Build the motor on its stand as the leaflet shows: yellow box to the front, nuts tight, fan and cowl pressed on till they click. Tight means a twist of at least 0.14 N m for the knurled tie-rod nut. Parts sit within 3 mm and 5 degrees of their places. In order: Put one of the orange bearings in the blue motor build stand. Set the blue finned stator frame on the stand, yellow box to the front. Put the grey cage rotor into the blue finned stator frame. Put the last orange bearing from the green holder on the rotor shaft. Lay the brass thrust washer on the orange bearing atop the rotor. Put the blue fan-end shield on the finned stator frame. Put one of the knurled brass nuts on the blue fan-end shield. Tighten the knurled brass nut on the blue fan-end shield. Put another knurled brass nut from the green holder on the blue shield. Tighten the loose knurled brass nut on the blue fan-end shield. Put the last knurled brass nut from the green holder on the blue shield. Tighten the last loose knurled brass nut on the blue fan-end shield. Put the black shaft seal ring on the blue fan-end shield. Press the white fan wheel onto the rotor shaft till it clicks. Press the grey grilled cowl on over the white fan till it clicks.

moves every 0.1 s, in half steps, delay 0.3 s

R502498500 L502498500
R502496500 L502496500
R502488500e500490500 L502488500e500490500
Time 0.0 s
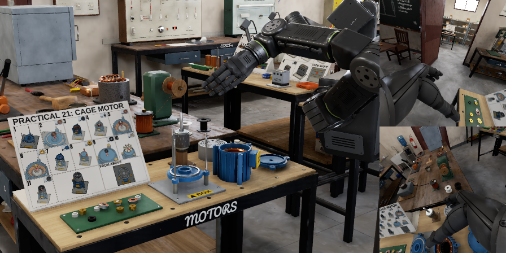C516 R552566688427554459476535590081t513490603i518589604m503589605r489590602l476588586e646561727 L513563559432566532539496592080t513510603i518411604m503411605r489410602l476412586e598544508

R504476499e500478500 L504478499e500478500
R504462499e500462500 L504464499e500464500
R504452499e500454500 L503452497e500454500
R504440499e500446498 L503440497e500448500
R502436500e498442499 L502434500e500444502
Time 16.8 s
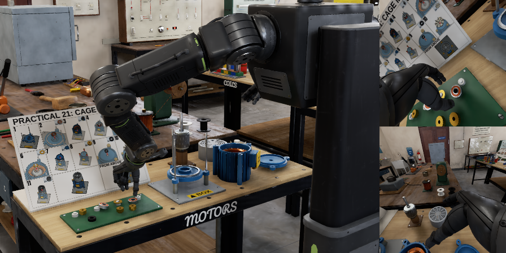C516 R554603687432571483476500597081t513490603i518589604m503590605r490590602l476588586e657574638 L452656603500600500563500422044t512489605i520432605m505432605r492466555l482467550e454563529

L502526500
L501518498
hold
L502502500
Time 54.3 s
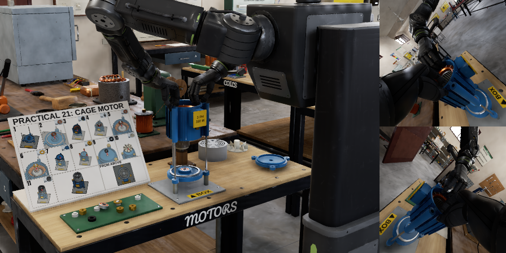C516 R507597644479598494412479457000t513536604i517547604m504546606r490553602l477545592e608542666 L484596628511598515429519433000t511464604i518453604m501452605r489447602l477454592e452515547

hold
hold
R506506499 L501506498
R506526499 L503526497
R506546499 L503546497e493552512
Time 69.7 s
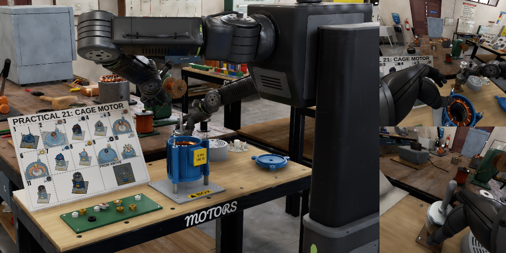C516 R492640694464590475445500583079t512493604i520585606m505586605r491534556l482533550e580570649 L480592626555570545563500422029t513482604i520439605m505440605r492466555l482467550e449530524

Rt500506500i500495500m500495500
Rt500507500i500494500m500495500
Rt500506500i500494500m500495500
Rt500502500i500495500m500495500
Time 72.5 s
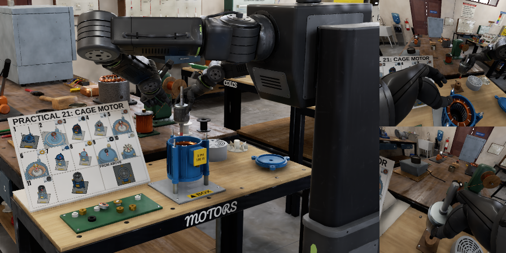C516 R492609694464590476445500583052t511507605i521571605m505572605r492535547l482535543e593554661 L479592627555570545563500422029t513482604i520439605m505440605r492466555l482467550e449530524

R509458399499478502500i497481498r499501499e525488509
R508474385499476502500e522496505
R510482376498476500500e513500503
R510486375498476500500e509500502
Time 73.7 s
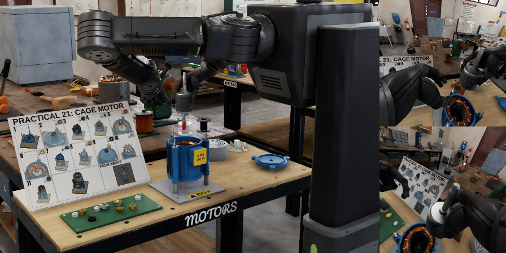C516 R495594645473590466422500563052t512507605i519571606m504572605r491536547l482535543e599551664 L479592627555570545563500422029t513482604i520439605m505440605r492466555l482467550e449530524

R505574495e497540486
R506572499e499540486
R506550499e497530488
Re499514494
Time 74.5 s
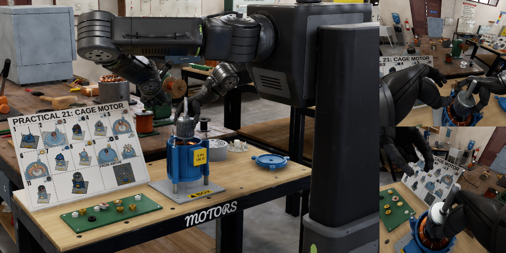C516 R495612638474590464419500559052t512507605i519571606m504572605r491536547l482535543e598561660 L479592627555570545563500422029t513482604i520439605m505440605r492466555l482467550e449530524

R502506500505500497500 L514510507
R500518498509500494500 L524522515
R500530498509500494500t503536491i499481497m501482496 L532534521
R502534500 L532536523
R504534499 L534536523
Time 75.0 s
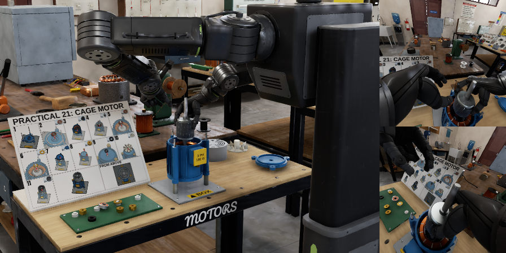C516 R495614638475591466419500559052t512507605i519571606m504572605r491536547l482535543e597562660 L480593627555570545563500422029t513482604i520439605m505440605r492466555l482467550e448532526

R504532499502500500500 L533534519
R503520497e493506496 L526522513
hold
R504496499 L506502501
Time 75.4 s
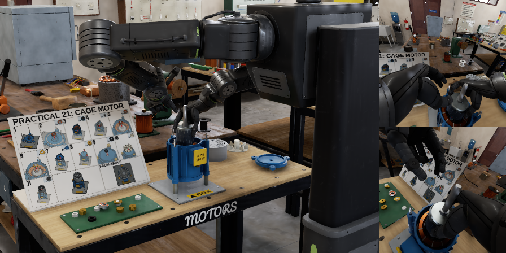C516 R495620638477592468419501559052t511507605i520571606m504572605r491536547l482535543e596565658 L485599631555570544563500422029t513482604i520439605m505440605r492466555l482467550e448538532

hold
hold
hold
hold
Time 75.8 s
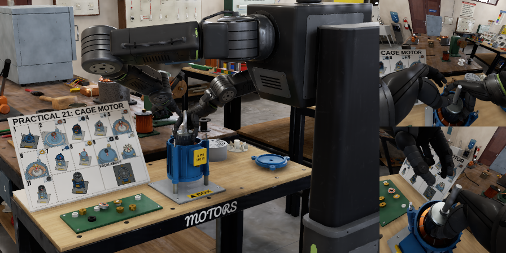C516 R495623638478592469419500559052t511507605i520571606m504572605r491536547l482535543e595566658 L487602633555570545563500422029t513482604i520439605m505440605r492466555l482467550e448539534

hold
R504494501
R502498501502500500500t506537491
R502504501
R502506500
R502506500
R504506499
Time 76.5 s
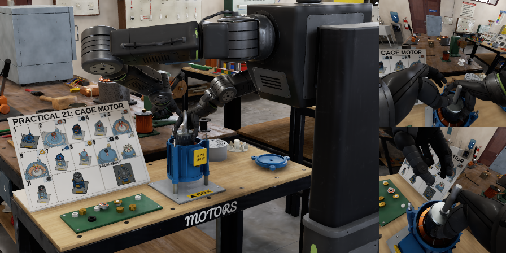C516 R494624638478593469419500559052t512507605i520571606m505572605r491536547l482535543e595566657 L487602633555570545563500422029t513482604i520439605m505440605r492466555l482467550e448539534

R504506499
R504508499
R504506499
R504506499
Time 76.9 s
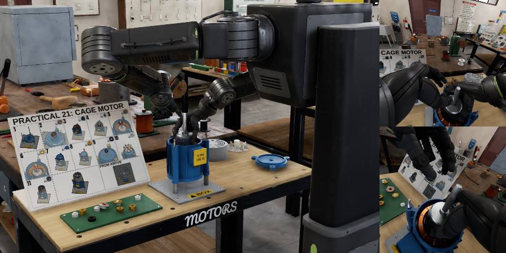C516 R494626638478593469419500559052t512507605i520571606m504572605r491536547l482535543e595567657 L487602633555570545563500422029t513482604i520439605m505440605r492466555l482467550e448539534

R504504499
hold
hold
R502494500
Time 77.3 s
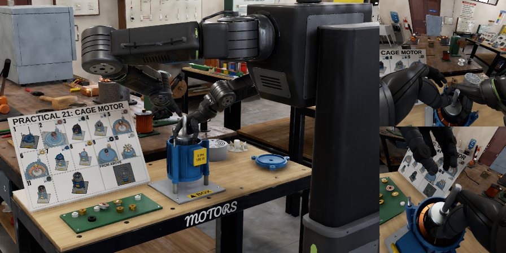C516 R494628638478593470419500559052t513507605i520571606m505572605r491536547l482535543e595568656 L487601633555570545563500422029t513482604i520439605m505440605r492466555l482467550e448539534

hold
Rt503537490
hold
hold
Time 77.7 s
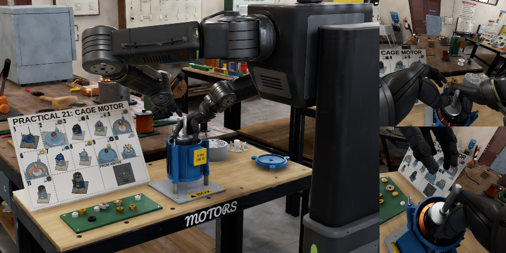C516 R495628638478593470419500559052t513507605i520571606m505571605r491536547l482535543e595568656 L487602633555570545563500422029t513482604i520439605m505440605r492466555l482467550e448539534

hold
L514510507
L526522514
L533530519
L531530517
L528528516
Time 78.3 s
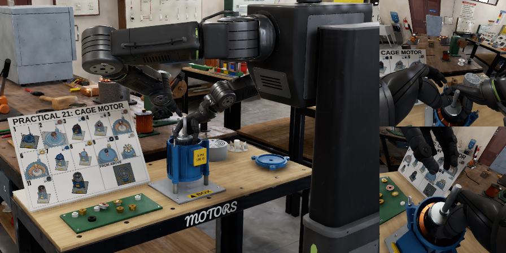C516 R494628638478593470419500559052t512507605i520571606m505572605r491536547l482535543e595568656 L488602633555570545563500422029t513482604i520439605m505440605r492466555l482467550e448541535

L524524513
L516516509
L509506504
hold
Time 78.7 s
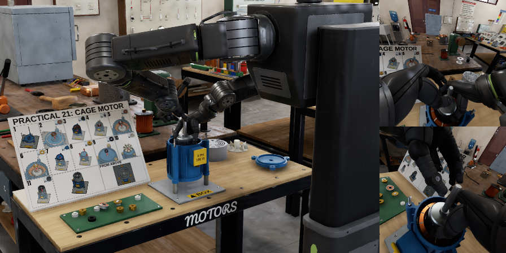C516 R494628638478593470419500559052t512507605i520571606m505571605r491536547l482535543e595568656 L493608636555570545563500422029t513482604i520439605m505440605r492466555l482467550e450546540

R502494500
hold
hold
Lt500496500i500504500m500504500
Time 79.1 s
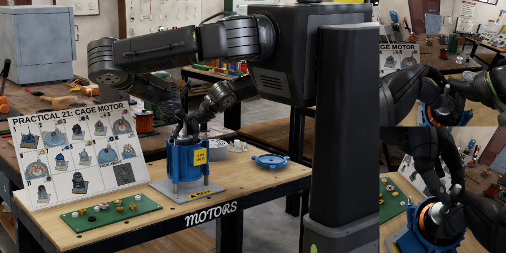C516 R495628638477592469419500559052t512507605i520571606m505572605r491536547l482535543e595568656 L494609637555570545563500422029t513482604i520440605m505440605r492466555l482467550e450547541

hold
Lt500496500m500504500
Lt500497500i500504500m500504500
Lt500497500i500504500m500504500
Lt500497500i500505500m500504500
Lt499497500i500505500m500504500
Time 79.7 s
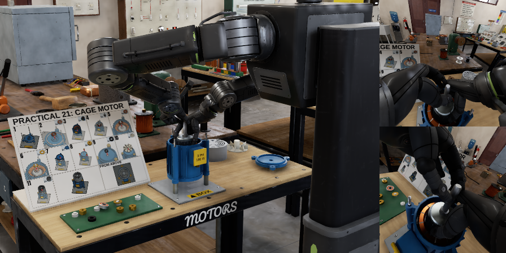C516 R495628638477592469419500559052t512507605i520571606m505572605r491536547l482535543e595569656 L494609637555570545563500423022t513477604i520442605m505444605r492466555l482467550e450547541

Lt499497500i500505500m500504500
Lt500497500i500506500m500505500
Lt500496500i499506500m500505500
Lt500501500i499507499m500505500
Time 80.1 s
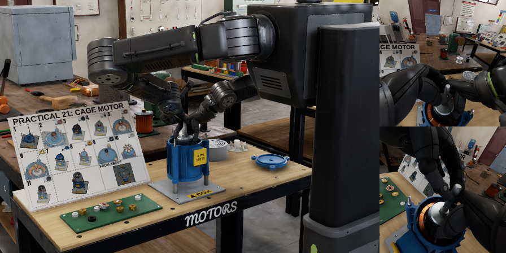C516 R495628638477592469419500559052t512507605i520571606m505572605r491536547l482535543e595569656 L494609637555570545563500423014t513474604i520445606m505449605r492466555l482467550e450547541

Li500507499m500503500
Lm500499500
Lt501486496i499505498m500505497r500500499l500500499
Lt503474490i497510495m499511494r500500498l500500498
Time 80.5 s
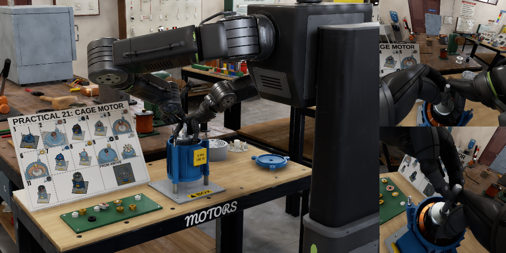C516 R495628638477592469419500559052t512507605i520571606m505572605r491536547l482535543e595569656 L494609637555570545563500422008t512473605i520451605m505454606r492466555l482467550e450547541

Lt504467484i496515492m498516491r500500497
Lt505470484m498517490l501500498
L504500499t505470485i497516492r500500498l501500498
R502500500t502528495i498486498m501487498 Lt505471485i498517492m498518489r500500498
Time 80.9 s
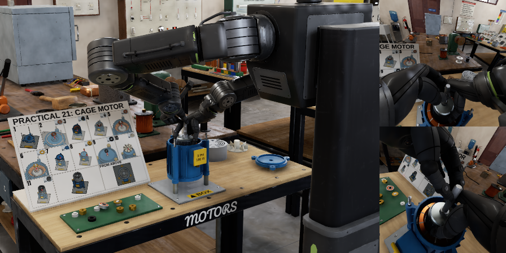C516 R495628638477593470419500559052t512507605i520571606m505571605r491536547l482535543e595568656 L494609637555570545563500422005t512471604i520453605m505454605r492466554l482467549e450547541

Rt501510500i499495500m500496500 Lr500500498l500500498
Rt500499500i500501500m500501500 Li494514493r500500498
Rt500499500i500501500m500502500
Rt500498500i500502500m500503500 Lt506471485i496516493r500499498l500500498
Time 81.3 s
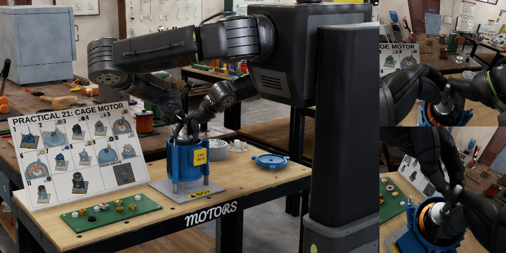C516 R494628638477593470419500559052t512506605i519571605m505571605r491536547l482535543e595569656 L494609637555570545563500422003t511470604i522454605m505454606r492466551l483467546e450547541

Rt500497500i500502500m500504500
Rt500493499i500505500m500508500r500499501l500500501
Rt501488499i500507500m500513500r501498503l500499503
Ri500505500m501515500r500499505l500499502 Li499517491r499499499l500499499
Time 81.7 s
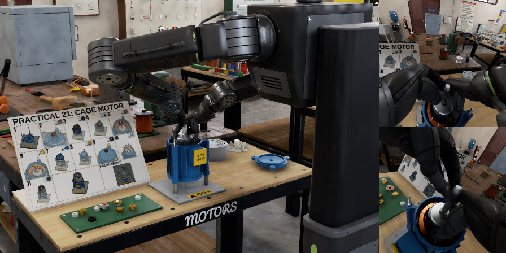C516 R494628638478593470419500559054t512506604i519573606m505571605r491536547l482535543e595568656 L494609637555570545563500422004t511470604i517452605m504454606r492466548l482467544e450547541

Ri500501500m501517500l501499504
Rt500499500m500515499r500500505l501499504 Lt506478488i498513494m500510494
R502502500t500503501m500516499 Lt505479488m499511494r500499499l500499500
R502500501t500504501m500517499r500500502 Lt502486492i496506498m500507497
